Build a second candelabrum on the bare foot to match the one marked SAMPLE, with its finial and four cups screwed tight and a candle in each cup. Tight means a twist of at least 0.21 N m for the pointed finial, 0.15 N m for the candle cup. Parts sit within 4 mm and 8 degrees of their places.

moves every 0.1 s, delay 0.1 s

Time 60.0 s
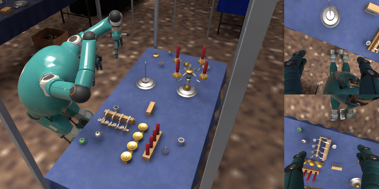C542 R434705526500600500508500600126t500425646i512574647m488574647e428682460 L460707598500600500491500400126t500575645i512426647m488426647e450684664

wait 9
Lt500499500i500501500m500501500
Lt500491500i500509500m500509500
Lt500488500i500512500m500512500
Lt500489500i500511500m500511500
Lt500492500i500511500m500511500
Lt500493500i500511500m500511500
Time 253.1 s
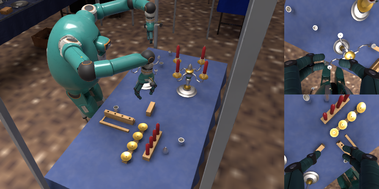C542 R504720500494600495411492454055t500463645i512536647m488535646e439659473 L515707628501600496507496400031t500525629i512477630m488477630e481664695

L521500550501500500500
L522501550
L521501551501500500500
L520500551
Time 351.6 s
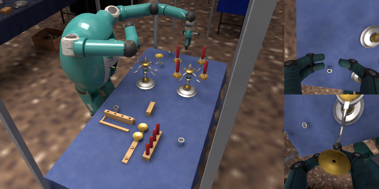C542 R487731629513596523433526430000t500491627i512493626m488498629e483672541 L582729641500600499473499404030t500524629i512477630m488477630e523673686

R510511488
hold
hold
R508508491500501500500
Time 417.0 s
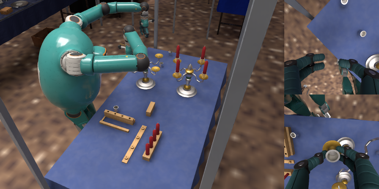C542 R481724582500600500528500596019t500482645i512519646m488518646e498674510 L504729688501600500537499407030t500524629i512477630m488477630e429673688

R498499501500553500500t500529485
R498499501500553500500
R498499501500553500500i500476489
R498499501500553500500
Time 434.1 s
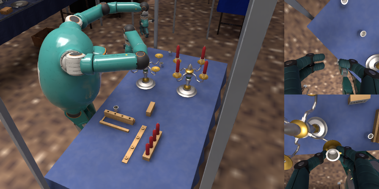C542 R481724584499600500450500413019t500483645i512519646m488518646e498672512 L504729688501600500537499407030t500524629i512477630m488477630e429673688

R502499499500555500500
R501499499500555500500
R501500499500555500500
R501500498500554500500
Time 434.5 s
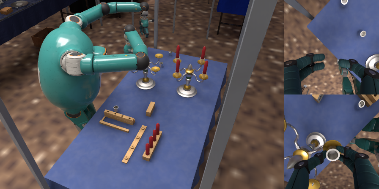C542 R482724584500600500403500477019t500483645i512519646m488518646e498673511 L504729688501600500537499407030t500524629i512477630m488477630e429673688

R500499498500554500500
R500499498500554500500
R500499498500542500500
R500499499499521500500
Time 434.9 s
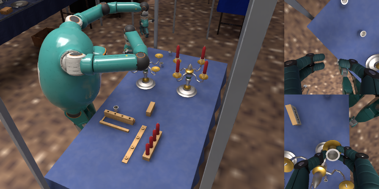C542 R482724583500600500416500554019t500483645i512519646m488518646e498673510 L504729688501600500537499407030t500524629i512477630m488477630e429673688

R500499500499506500500
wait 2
Rt500516493i500486495m500487495
Rt500499500i500499500m500499500
Rt500499500i500501500m500501500
Rt500498500i500503500m500503500
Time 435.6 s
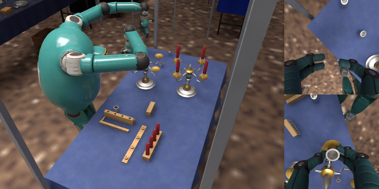C542 R482724583500600500428500569022t500481645i512520647m488519647e498672511 L504729688501600500537499407030t500524629i512477630m488477630e429673688

Rt500497500i500503500m500504500
Rt500493500i500506500m500507500
hold
Ri500503500m500504500
hold
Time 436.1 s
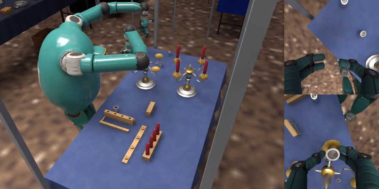C542 R482724583500600500428500569034t500475645i512526647m488525647e498672511 L504729688501600500537499407030t500524629i512477630m488477630e429673688

Rt500499500
R500500500500488500500
R500500500500466500500
R500500501500450500500
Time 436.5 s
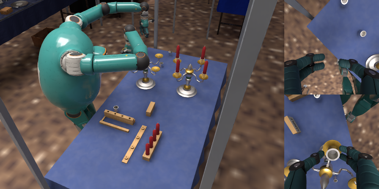C542 R482724583500600500419500559037t500473645i512527647m488527647e498672511 L504729688501600500537499407030t500524629i512477630m488477630e429673688

R500500502500446500500
R500500502500446500500
R500501502500445500500
R500500501500445500500
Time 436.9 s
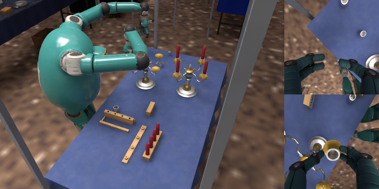C542 R482724584500600500402500482037t500473645i512527647m488527647e498672511 L504729688501600500537499407030t500524629i512477630m488477630e429673688

R499500501500445500500
R498500501500445500500
R498500501500445501500
R498500500500446501500
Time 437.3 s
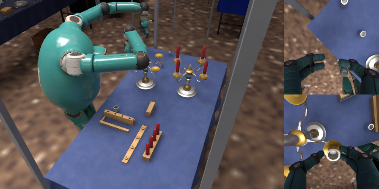C542 R481724584500600500446500416037t500473645i512527647m488527647e498672512 L504729688501600500537499407030t500524629i512477630m488477630e429673688

R498500499500445500500
R498500499501445500500
R499500500500445500500
R499500500500445500500
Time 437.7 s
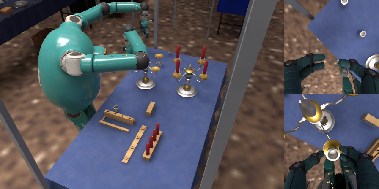C542 R480724584500600500525500403037t500473645i512527647m488527647e498672512 L504729688501600500537499407030t500524629i512477630m488477630e429673688

R499500499500445500500
R499500498500445500500
R500500498500446500500
R500500498500446500500
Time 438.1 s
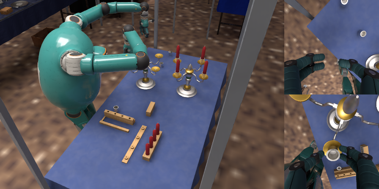C542 R480724583500600500588500453037t500473645i512527647m488527647e498672512 L504729688501600500537499407030t500524629i512477630m488477630e429673688

R500500499500445501500
R500500499500445501500
R501500498500445500500
R501499498500445500500
